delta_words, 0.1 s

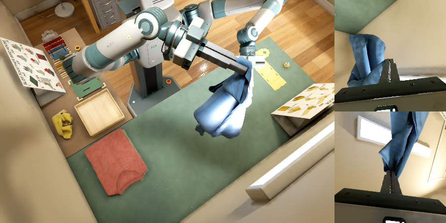R 193 491 306, 89 10 -44, 45 0 89, 3. L 361 890 417, 2 35 -94, 100 0 2, 3. Base. Camera 1452, 1 94 35, 100 -1 0

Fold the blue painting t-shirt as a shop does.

R up 1 tipaway 0 open 2 L right 1 tipaway 0 open 16 B500500500
